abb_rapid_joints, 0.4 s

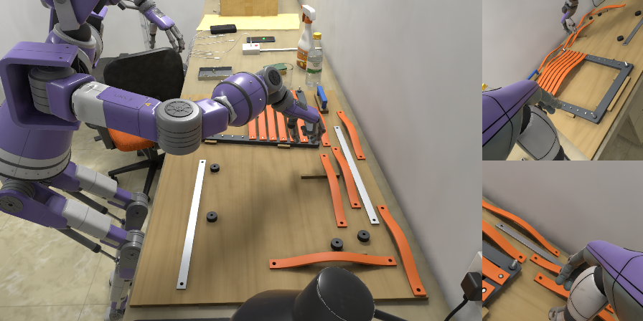R joints 112 34 -84 80 46 -67 63, 693 -162 872, 7 -1 -100, 98 -16 7, 32, tips 15 23 124, 24 70 125, 7 70 125, -10 40 66. L joints 100 125 -62 135 122 -54 -28, 304 357 986, 1 0 -100, -82 57 0, 96, tips 15 12 123, 21 -106 124, 4 -106 125, -13 -107 122. Torso joints 348. Base. Camera 390 -1019 1479, 10 79 -61, 99 -15 -3
T_ROB_R: MoveAbsJ [112.2,34.0,-83.9,80.0,46.1,-67.1,62.8], vmax, fine, tool0;
T_ROB_R: g_MoveTo 31.9;
T_ROB_R: Set_thumb [14.6,23.3,124.5];
T_ROB_R: Set_index [23.6,70.0,125.3];
T_ROB_R: Set_middle [6.5,70.3,125.4];
T_ROB_R: Set_ring [-9.8,40.0,65.9];
T_ROB_L: MoveAbsJ [99.7,125.4,-61.9,134.8,122.2,-53.6,-28.2], vmax, fine, tool0;
T_ROB_L: g_MoveTo 96.0;
T_ROB_L: Set_thumb [15.1,12.0,123.1];
T_ROB_L: Set_index [21.1,-105.7,124.2];
T_ROB_L: Set_middle [4.0,-106.2,125.3];
T_ROB_L: Set_ring [-12.5,-106.9,121.5];
Set_torso [347.5];
Set_base [0.0,0.0,0.0];

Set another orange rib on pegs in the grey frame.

T_ROB_R: MoveAbsJ [112.0,34.5,-79.7,59.3,57.4,-59.1,40.4], vmax, fine, tool0;
T_ROB_R: g_MoveTo 32.0;
T_ROB_R: Set_thumb [14.7,23.2,124.5];
T_ROB_R: Set_index [23.6,70.1,125.2];
T_ROB_R: Set_middle [6.5,70.4,125.4];
T_ROB_R: Set_ring [-9.8,40.1,65.9];
T_ROB_L: MoveAbsJ [99.6,125.4,-61.9,134.7,122.2,-53.6,-28.2], vmax, fine, tool0;
